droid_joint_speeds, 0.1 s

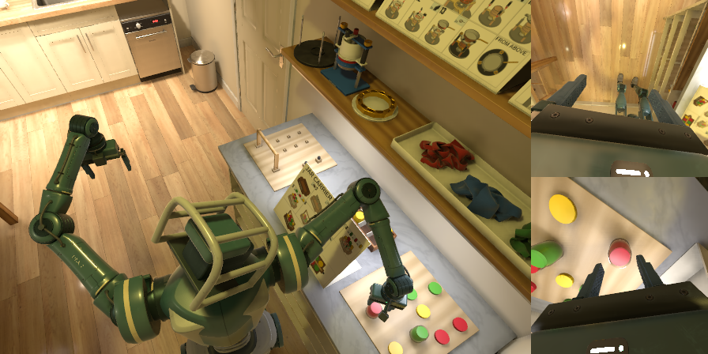R joints 119 61 88 119 89 62 35, -101 -531 105, 0 0 -100, 58 81 0, 58. L joints 114 35 -85 65 100 -115 33, 530 262 418, 0 0 -100, 0 -100 0, 110. Torso joints 473. Base. Camera -290 -24 1274, 58 -20 -79, -31 -95 1

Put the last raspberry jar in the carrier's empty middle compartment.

[0.00, 0.03, 0.14, -0.04, -0.03, -0.14, 0.05, 0.47, 0.00, 0.00, 0.00, 0.00, 0.00, 0.00, 0.00, 0.00, 0.000, 0.000, 0.000, 0.00]
